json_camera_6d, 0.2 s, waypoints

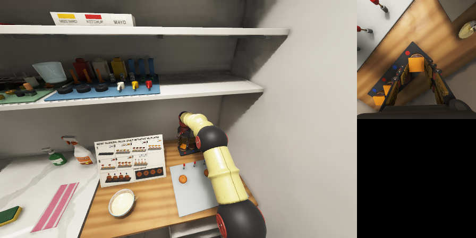R 44 214 989, 0 82 57, -88 -27 40, 46. Base. Camera 807, 0 -82 -57
{"arm": {"position": [0.044, 0.214, 0.989], "rotation": [-0.482, 0.501, -0.719, -0.876, -0.272, 0.398], "gripper": 0.046}, "base": [0.000, 0.000, 0.000]}

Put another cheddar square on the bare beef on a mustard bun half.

{"arm": {"position": [0.045, 0.216, 0.989], "rotation": [-0.481, 0.501, -0.719, -0.877, -0.273, 0.397], "gripper": 0.043}, "base": [0.000, 0.000, 0.000]}
